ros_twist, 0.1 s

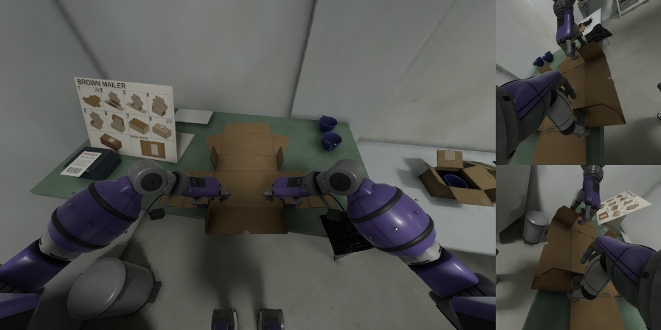R 375 -102 879, 2 5 -100, 34 94 5, 20, tips 19 24 105, 16 74 108, 6 43 75, -10 40 66. L 376 111 877, 1 -6 -100, -34 94 -6, 22, tips 19 -21 105, 17 -74 107, 6 -44 75, -10 -40 66. Base. Head 0 51. Camera 135 0 1369, 63 0 -77, 0 -100 0

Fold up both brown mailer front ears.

right_twist: {linear: {x: -0.001, y: 0.104, z: -0.042}, angular: {x: 0.00, y: 0.00, z: 0.00}}
right_gripper: {position: 0.026}
right_thumb: {thumb_x: -0.007, thumb_y: -0.015, thumb_z: 0.000}
right_index: {index_x: 0.000, index_y: 0.000, index_z: 0.000}
right_middle: {middle_x: 0.000, middle_y: 0.000, middle_z: 0.000}
right_ring: {ring_x: 0.000, ring_y: 0.000, ring_z: 0.000}
left_twist: {linear: {x: 0.004, y: -0.099, z: -0.044}, angular: {x: 0.00, y: 0.00, z: 0.00}}
left_gripper: {position: 0.025}
left_thumb: {thumb_x: 0.000, thumb_y: 0.000, thumb_z: 0.000}
left_index: {index_x: 0.000, index_y: 0.000, index_z: 0.000}
left_middle: {middle_x: 0.000, middle_y: 0.000, middle_z: 0.000}
left_ring: {ring_x: 0.000, ring_y: 0.000, ring_z: 0.000}
cmd_vel: {linear: {x: 0.000, y: 0.000}, angular: {z: 0.00}}
head: {pan: 0.00, tilt: 0.00}
